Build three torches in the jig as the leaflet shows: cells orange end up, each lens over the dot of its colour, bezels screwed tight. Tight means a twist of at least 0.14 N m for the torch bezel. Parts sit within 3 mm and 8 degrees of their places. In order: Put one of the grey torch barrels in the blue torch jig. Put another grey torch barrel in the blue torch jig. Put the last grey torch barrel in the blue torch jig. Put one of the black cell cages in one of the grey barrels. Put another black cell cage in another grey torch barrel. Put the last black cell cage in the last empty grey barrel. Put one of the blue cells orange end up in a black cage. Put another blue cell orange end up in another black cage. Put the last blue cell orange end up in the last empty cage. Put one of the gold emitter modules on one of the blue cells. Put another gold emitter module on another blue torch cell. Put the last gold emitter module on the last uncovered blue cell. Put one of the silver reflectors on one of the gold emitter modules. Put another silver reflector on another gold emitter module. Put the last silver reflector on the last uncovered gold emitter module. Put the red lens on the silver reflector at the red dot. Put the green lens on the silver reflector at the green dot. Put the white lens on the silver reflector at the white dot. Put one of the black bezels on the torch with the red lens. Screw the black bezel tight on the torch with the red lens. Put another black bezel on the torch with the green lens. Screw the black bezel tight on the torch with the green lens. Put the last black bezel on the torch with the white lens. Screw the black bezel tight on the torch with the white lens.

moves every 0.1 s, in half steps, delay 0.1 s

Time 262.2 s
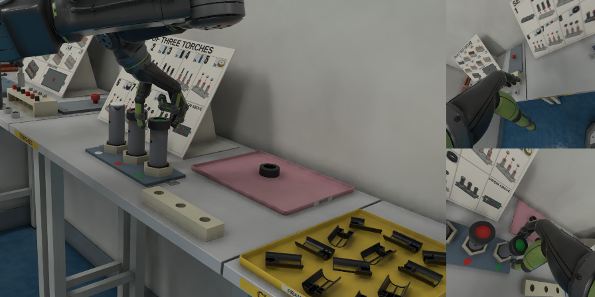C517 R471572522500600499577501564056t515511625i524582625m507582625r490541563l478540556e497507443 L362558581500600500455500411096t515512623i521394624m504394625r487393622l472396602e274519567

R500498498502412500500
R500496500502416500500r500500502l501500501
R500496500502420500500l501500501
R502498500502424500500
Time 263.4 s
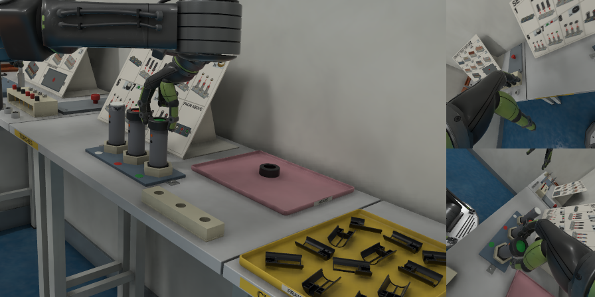C517 R471572522500600500413500549056t515512625i524582625m507582625r490540566l478539559e497513442 L362558581500600500455500411096t515512623i521394624m504394625r487393622l472396602e274519567

R498498500500394500500
R498498498500394500500t500506500i500494500m500494500e497488598
R498498498500404498500t500502500i500499500m500499500
R498498498500420498500t500507499i499496500m500497500r500500499l501500499
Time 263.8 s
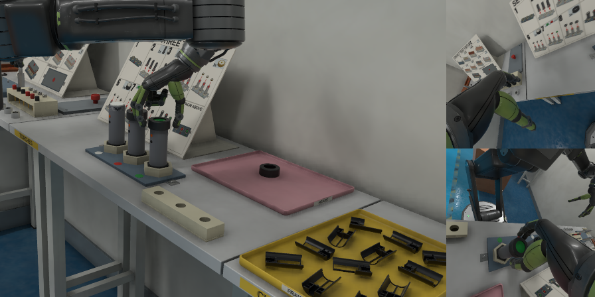C517 R471572522500600501406500465049t515515625i524579625m507579625r490540566l478539559e497511462 L362558581500600500455500411096t515512623i521394624m504394625r487393622l472396602e274519567

R498500498500452498500t500504500i500495500m500495500r500501500l501500500
R500500498500488498500t500504500i500495500m500495500
R500500498500530498500t500498500i500496500m500495500e503496482
R500500498500562500500t500502500i500499500m500499500
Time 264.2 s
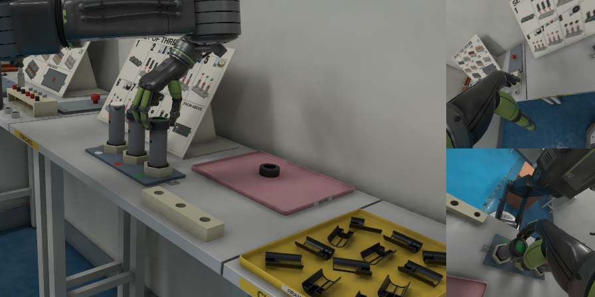C517 R471572522500600501414500450044t515517625i524575625m507576625r490541566l479539559e497510465 L362558581500600500455500411096t515512623i521394624m504394625r487393622l472396602e274519567

R500500496500580500500t501510499i500497500m500497500r500500498l500500499
R500498496500592500500t501518497i499495499m499495498r500500497l500500497
R500498498500596500500t502519497i499493499m499493498l501500497e501508410
R500498498502596500500t502518496i499491498m500490497r500500497
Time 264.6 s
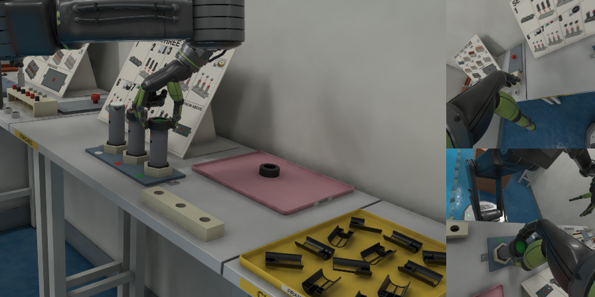C517 R471572522501600500402501520041t514519624i524574625m506576625r490541564l479539557e498512448 L362558581500600500455500411096t515512623i521394624m504394625r487393622l472396602e274519567

R500498498502596500500r500500497l501501497
R498498498502596500500
R498498498502590500500r500500497l500500498
R498498498502584502500i499492499m499490498r500501497l500500498
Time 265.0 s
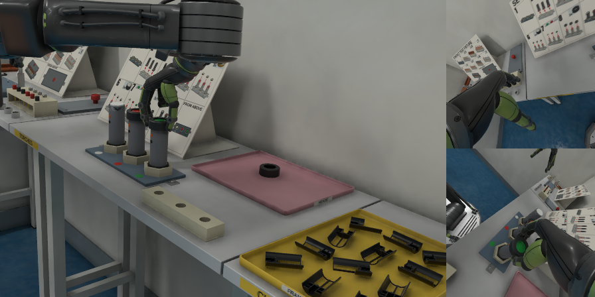C517 R471572522501600500433501574041t515519624i524574625m507575625r490540561l479540554e495515431 L362558581500600500455500411096t515512623i521394624m504394625r487393622l472396602e274519567

R498496498500580500500
R498496498500576500500t503517497r500501497l500501498
R498498498500574500500
R498498498500576498500
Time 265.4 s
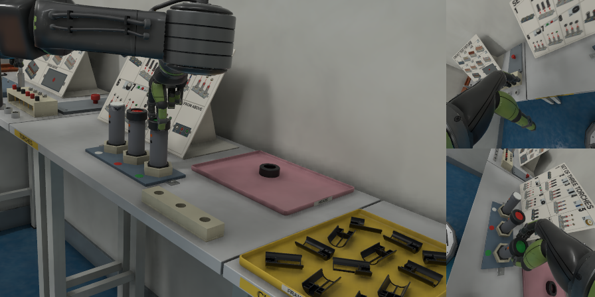C517 R471572522499600500486500599041t515519624i524574625m506575625r490541558l479540552e493517425 L362558581500600500455500411096t515512623i521394624m504394625r487393622l472396602e274519567

R498498498500576498500r500501499l500501499
R498498498500576500500
R500498498498574500500
R500498500498556498500e513476555
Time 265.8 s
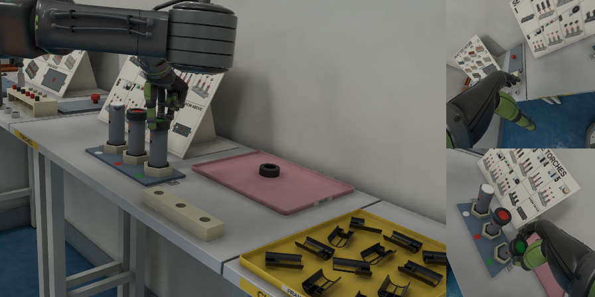C517 R471572522499600501543499590041t516519624i524574625m506575625r490542556l478541551e495516432 L362558581500600500455500411096t515512623i521394624m504394625r487393622l472396602e274519567

R498498500500528498500
hold
hold
hold
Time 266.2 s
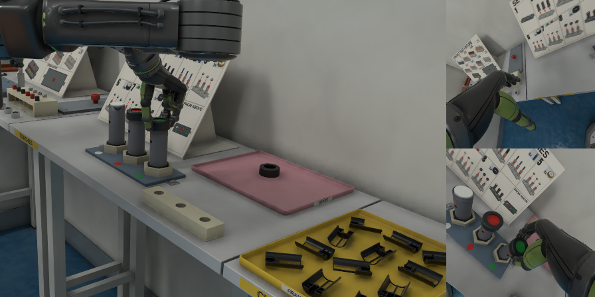C517 R471572522500600501559499581041t516519624i524574625m506575625r490542556l478541551e496513436 L362558581500600500455500411096t515512623i521394624m504394625r487393622l472396602e274519567

hold
R498500498498510500500t501520496i498489498m500489497r499501499
R498500498498522500500t501522495m500488497
R498500498498526500500t501523495i498488498l500501500
